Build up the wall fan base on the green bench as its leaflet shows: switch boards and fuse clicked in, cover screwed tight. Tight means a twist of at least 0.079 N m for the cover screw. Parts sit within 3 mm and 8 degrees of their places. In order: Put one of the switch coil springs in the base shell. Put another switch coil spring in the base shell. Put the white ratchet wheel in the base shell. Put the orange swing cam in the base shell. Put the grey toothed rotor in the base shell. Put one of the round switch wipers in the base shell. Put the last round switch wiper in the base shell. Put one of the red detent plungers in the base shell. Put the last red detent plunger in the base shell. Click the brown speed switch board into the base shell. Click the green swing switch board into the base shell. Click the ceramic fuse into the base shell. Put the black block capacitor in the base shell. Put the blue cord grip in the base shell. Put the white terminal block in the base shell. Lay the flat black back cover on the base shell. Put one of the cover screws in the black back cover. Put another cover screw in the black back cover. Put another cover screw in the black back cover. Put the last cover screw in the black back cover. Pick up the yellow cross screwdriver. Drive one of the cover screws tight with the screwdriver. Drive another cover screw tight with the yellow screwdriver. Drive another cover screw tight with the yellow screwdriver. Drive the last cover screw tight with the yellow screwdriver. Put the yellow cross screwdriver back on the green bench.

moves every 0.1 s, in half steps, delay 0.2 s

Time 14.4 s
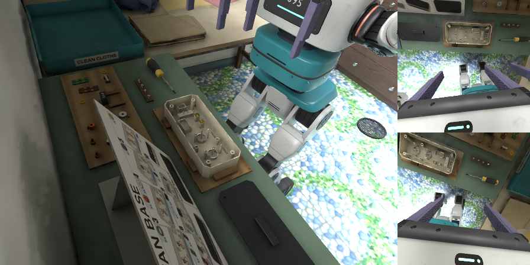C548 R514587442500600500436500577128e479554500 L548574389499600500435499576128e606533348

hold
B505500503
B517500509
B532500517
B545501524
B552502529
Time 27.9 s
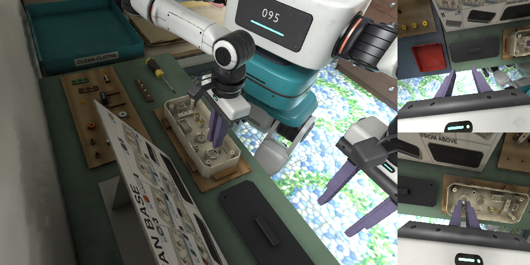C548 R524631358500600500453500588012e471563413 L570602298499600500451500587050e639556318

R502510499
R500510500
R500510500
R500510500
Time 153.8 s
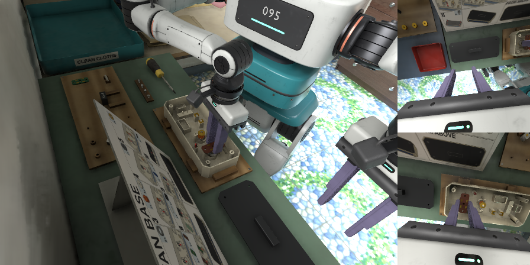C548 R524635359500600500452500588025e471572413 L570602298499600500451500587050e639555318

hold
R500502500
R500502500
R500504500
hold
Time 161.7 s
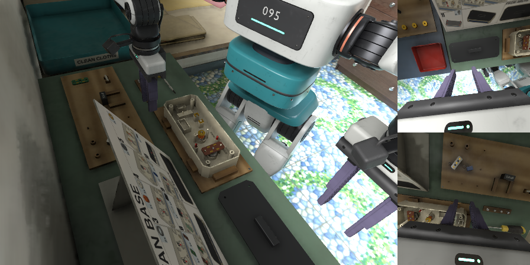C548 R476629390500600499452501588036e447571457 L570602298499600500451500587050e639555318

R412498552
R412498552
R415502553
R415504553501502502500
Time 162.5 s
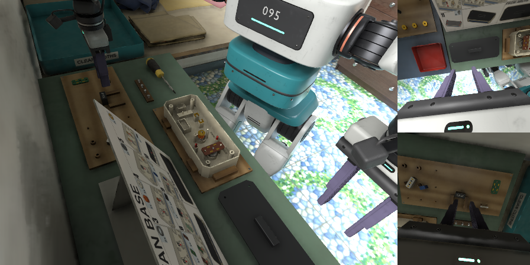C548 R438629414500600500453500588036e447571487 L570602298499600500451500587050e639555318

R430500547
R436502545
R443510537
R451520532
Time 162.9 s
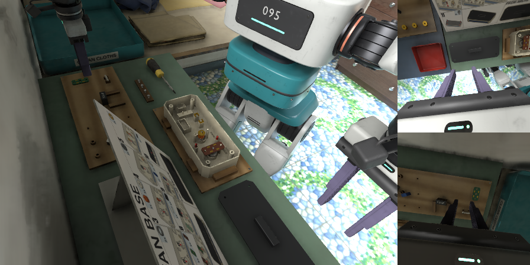C548 R420629425500600500453500588036e449571494 L570602298499600500451500587050e639555318

R469532519
R487540509
R497540502
R500532500
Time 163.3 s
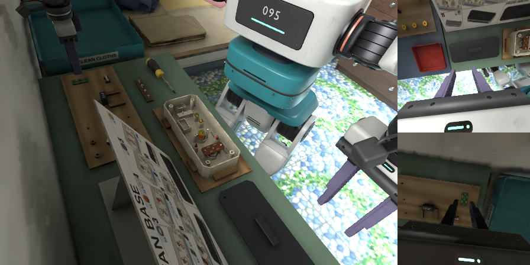C548 R413635430500600500453500588036e450572495 L570602298499600500451500587050e639555318

R500522500
R500512500
hold
hold
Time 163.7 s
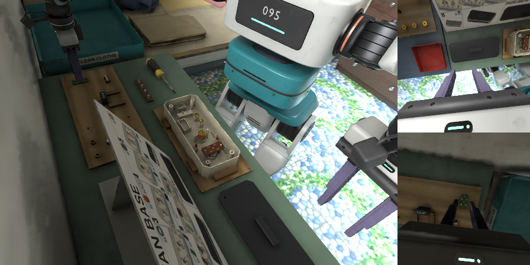C548 R413641430500600500453500588036e450574495 L570602298499600500451500587050e639555318

hold
R500502500
R500506500
R501510502
R501512502
R501510502
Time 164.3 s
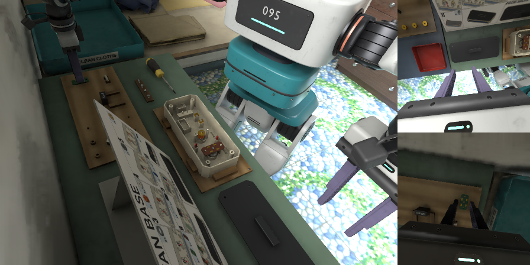C548 R413642430499600500453500588036e450574495 L570602298499600500451500587050e639555318

R500510500
R500508500
R500506500
R500504500
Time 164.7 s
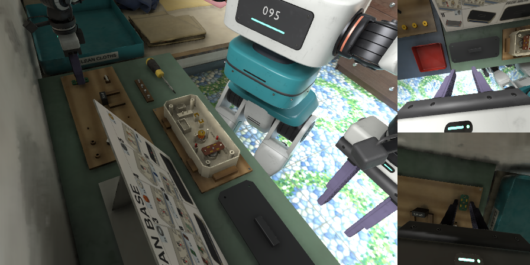C548 R413644430500600500453500588036e450575495 L570602298499600500451500587050e639555318

R500504500
hold
R500502500
R500502500
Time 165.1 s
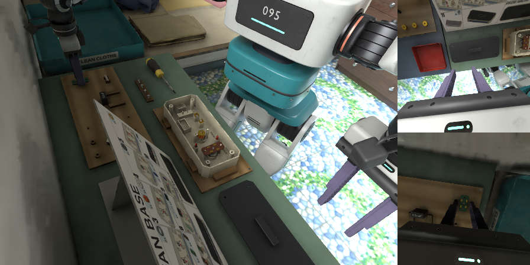C548 R413645430499600500453500588036e450575495 L570602298499600500451500587050e639555318

R500502500
R500502500
R499502498
hold
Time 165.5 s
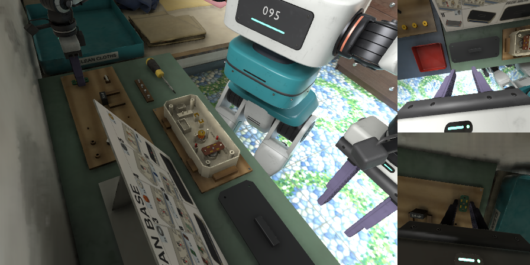C548 R413646430500600500453500588036e450575495 L570602298499600500451500587050e639555318

R500500500
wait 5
R500500500500500500464
hold
hold
hold
hold
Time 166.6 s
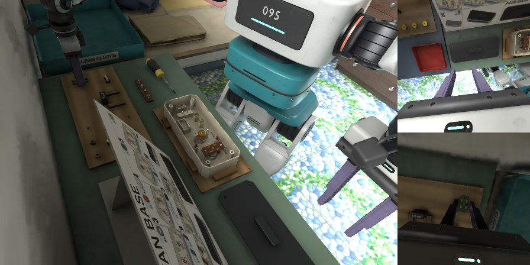C548 R413646430499600500453500588035e450575495 L570602298499600500451500587050e639555318

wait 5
R500496500
R500490500
R500480500
R500470500
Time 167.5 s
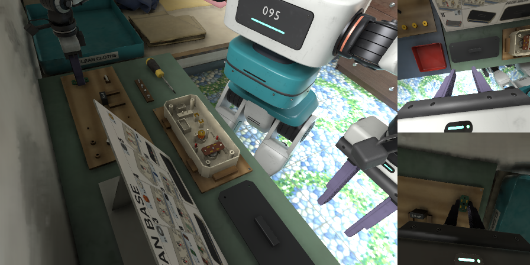C548 R413646430499600500453500588025e450575495 L570602298499600500451500587050e639555318

R499460498
R499454498
R508450494
R521452488
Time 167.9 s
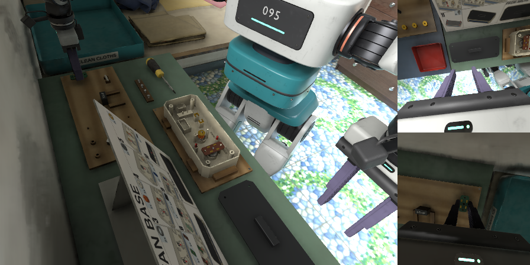C548 R413639430499600500453500588025e450574495 L570602298499600500451500587050e639555318

R541468478
R559486469
R568496462
R573500458
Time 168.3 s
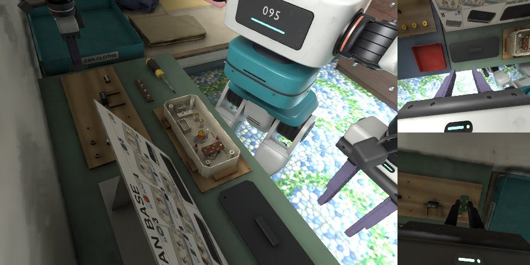C548 R419629427499600500453499588025e450572494 L570602298500600500451500587050e639555318

R578502455
R583502451
R588500451e490498465
R589500450e490496458
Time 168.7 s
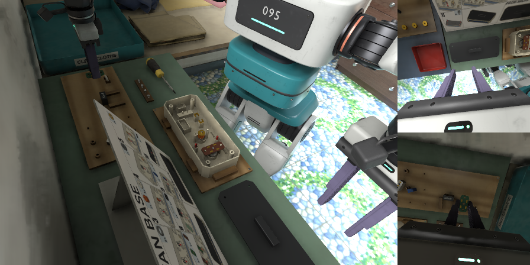C548 R434629418499600500453499588025e449572491 L570602298500600500451500587050e639555318

R589500450
R591502448
R591500448
R589500450
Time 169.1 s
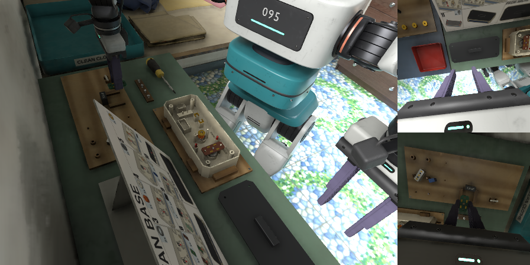C548 R453629407499600500453499588025e446572481 L570602298499600500451500587050e639555318

R586500449
R586500449
R587500453
R587500456
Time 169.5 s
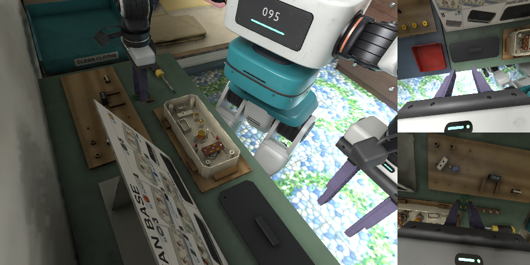C548 R476629395499600501453499588025e446573460 L570602298500600500451500587050e639555318

R582500457498500497500
R579500459
R573500461e527492430
R567500463
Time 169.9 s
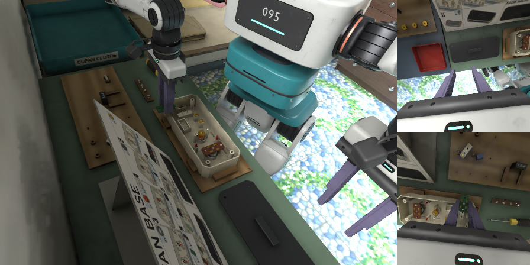C548 R492629386499600500453500588025e449573447 L570602298500600500451500587050e639555318

R564500465
R557502467
R550504470
R540508477
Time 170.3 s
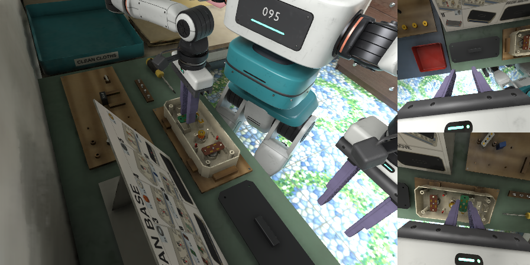C548 R507629378500600500453500588025e455572432 L570602298500600500451500587050e639555318

R525516487
R511524495
R503522498
R500514500
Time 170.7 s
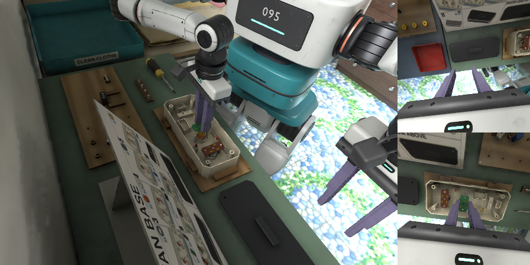C548 R516631373500600500453500588025e461573424 L570602298500600500451500587050e639555318

R500506500
hold
hold
hold
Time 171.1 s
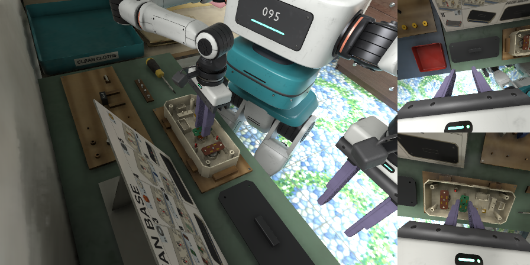C548 R517635373500600500453501588025e461575424 L570602298499600500451500587050e639555318

R498500501500498500500
hold
R498502501
hold
R500502500
hold
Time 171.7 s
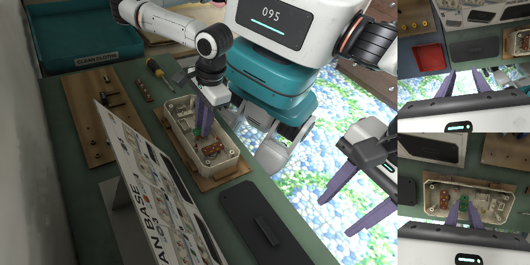C548 R516635373500600500452501588025e461575425 L570602298499600500451500587050e639555318

R499502498
R500502500
R500502500
R502502499
R502504499
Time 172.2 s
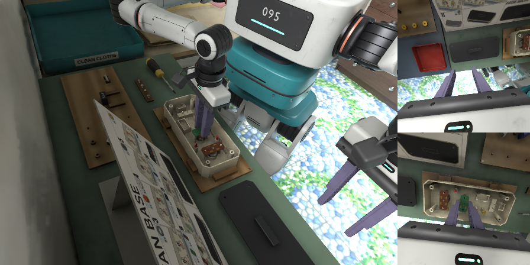C548 R516636373500600500452501588025e461575425 L570602298499600500451500587050e639555318

hold
R500502500
R500502500
hold
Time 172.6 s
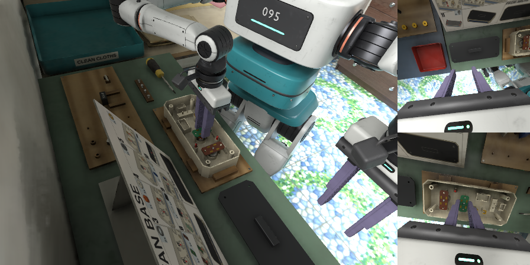C548 R517636372500600500452500588025e461575424 L570602298499600500451500587050e639555318

R500502500
R500504500
hold
R500502500
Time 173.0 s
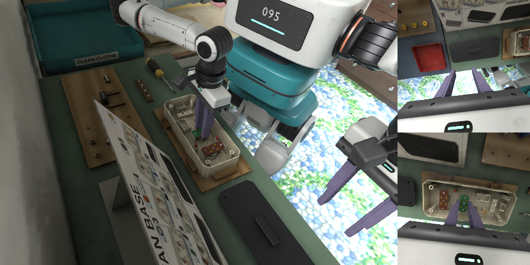C548 R517637373500600500452500588025e461576424 L570602298499600500451500587050e639555318

hold
R500502500
R500504500
hold
R500504500
hold
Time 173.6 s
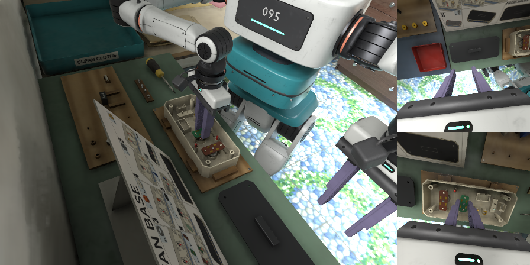C548 R517637373500600500452500588025e461576424 L570602298499600500451500587050e639555318

hold
hold
hold
R500502500
hold
R500500500
R499498498
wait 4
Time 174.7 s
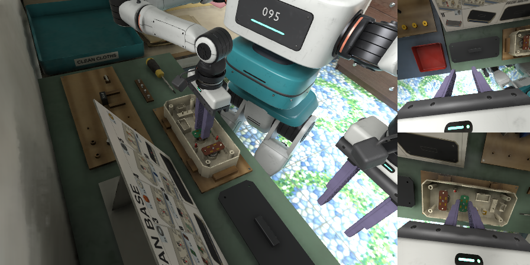C548 R517637373500600500452500588025e461576424 L570602298499600500451500587050e639555318

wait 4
R500500500
R500500500498500501514
R500500500500500500505
hold
hold
hold
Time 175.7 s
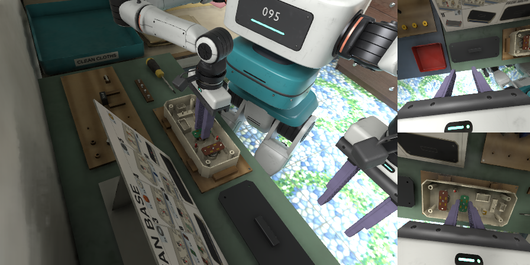C548 R516637372500600500452500588039e461576424 L570602298499600500451500587050e639555318

hold
R500502500500500500506
hold
R500500500
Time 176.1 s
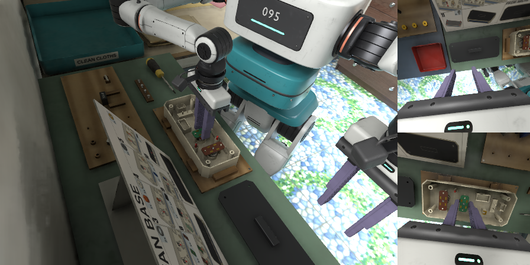C548 R517637373500600500452500588030e461576424 L570602298499600500451500587050e639555318

hold
hold
hold
hold
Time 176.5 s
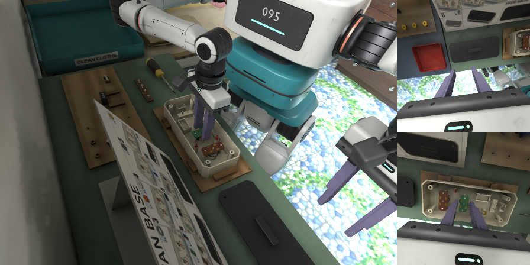C548 R517637373500600500452500588036e461576424 L570602298499600500451500587050e639555318

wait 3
R500494500
R500486500500500500504
R498474501
R496468505
R482470515
R464476528
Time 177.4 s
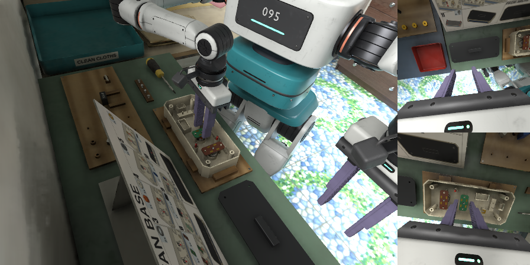C548 R516634373500600500452500588036e461574424 L570602298499600500451500587050e639555318

R450486537
R442496543
R435502550
R433502554
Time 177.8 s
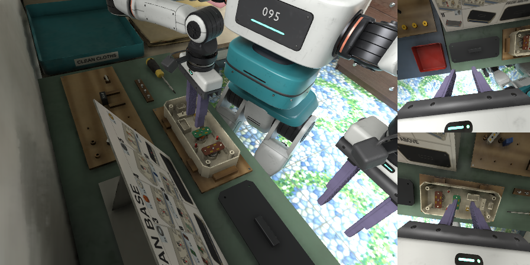C548 R509629378500600500452501588040e456572432 L570602298499600500451500587050e639555318

R430502557500500500503
R425504557
R421502558
R419500559
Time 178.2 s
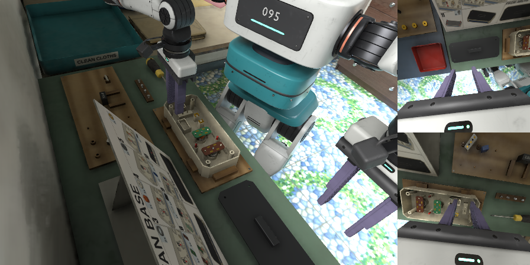C548 R494629390501600499452501588040e448573450 L570602298499600500451500587050e639555318

R416498561
R414498563e504490593
R414498563
R416500561501502502500
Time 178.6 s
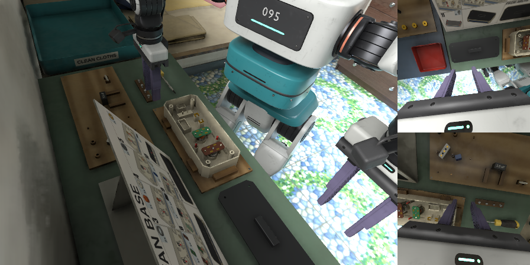C548 R476629403501600499452501588043e446574472 L570602298499600500451500587050e639555318

R419500559501502502503
R420498556
R425500553
R429504552
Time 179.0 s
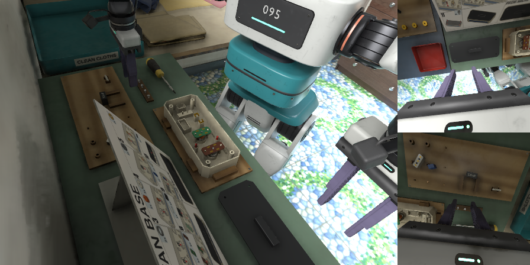C548 R458629416501600499453501588043e449572491 L570602298500600500451500587050e639554318

R435504550501500502496
R442504546
R452518536
R464532525501500502506
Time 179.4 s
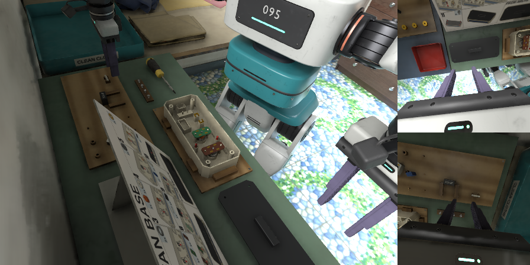C548 R442629428501600499452501588046e453572502 L570602298499600500451500587050e639554318

R482538513
R495534503
R500526500
R499516498
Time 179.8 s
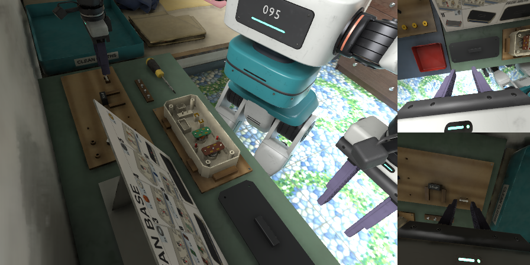C548 R434636434500600500452500588042e455572506 L570602298499600500451500587050e639554318

R500508500
hold
hold
hold
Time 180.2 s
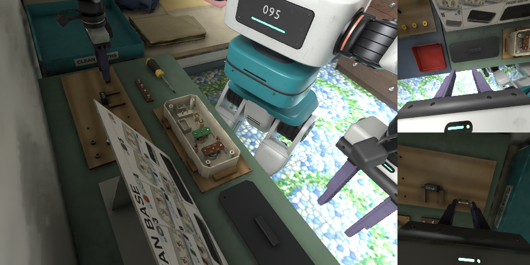C548 R434639434500600500452500588042e455573506 L570602298499600500451500587050e639554318

R502502499
R503506498
R503508500
R503508500
R502508499
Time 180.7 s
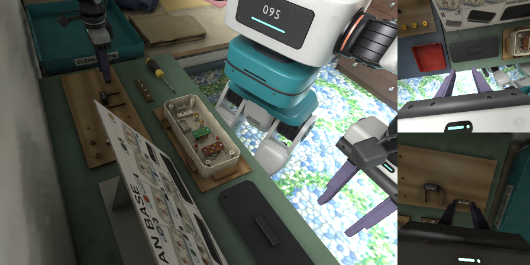C548 R434640434500600500452500588042e455573506 L570602298499600500451500587050e639554318

R500508500
R500508500
R500506500
R500504500
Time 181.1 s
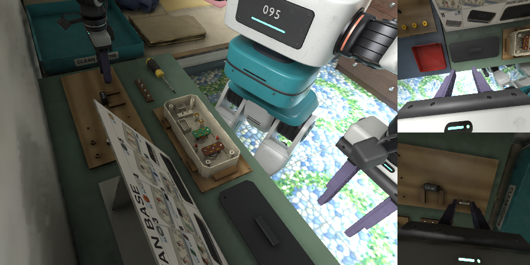C548 R435642434500600500452500588042e455573506 L570602298499600500451500587050e639554318

hold
R500502500
hold
hold
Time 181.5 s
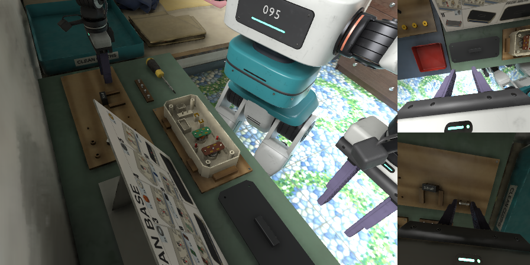C548 R435643434500600500452500588042e455573506 L570602298499600500451500587050e639554318

hold
R500500500500500500494
hold
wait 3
R500500500500500500494
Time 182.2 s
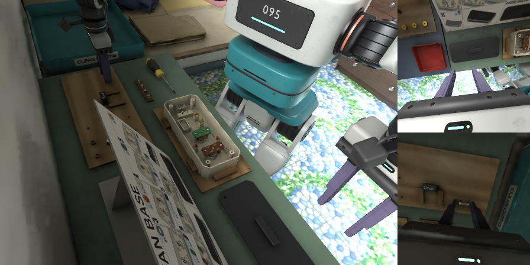C548 R435643434500600500452500588036e455573506 L570602298499600500451500587050e639554318

hold
R500500500500500500494
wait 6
R500494500
R500486500
R500474500
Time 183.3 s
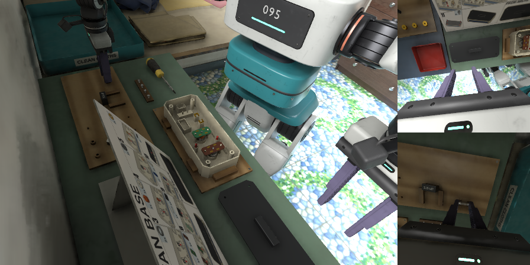C548 R435643434500600500452500588031e455573506 L570602298499600500451500587050e639554318

R499464498
R504454495
R516450491
R538462481
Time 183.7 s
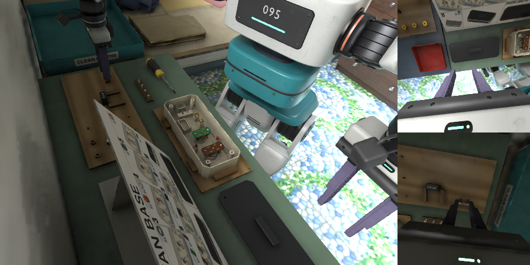C548 R435636434500600500452500588031e454572506 L570602298499600500451500587050e639554318

R559480469
R571494462e486496473
R578500458
R585500455
